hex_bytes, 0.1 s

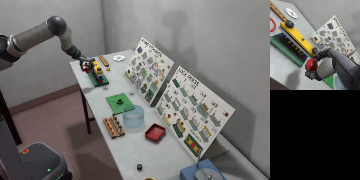R -321 747 1334, 0 100 -1, 95 0 30, 36, tips 12 13 104, 19 61 105, 5 62 105, -8 36 47. Base. Camera 887, -1 57 82, 100 2 0

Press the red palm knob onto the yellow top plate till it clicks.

8B68AE7A78017FC7B9BCF800800800800800800800800800800800800800800800
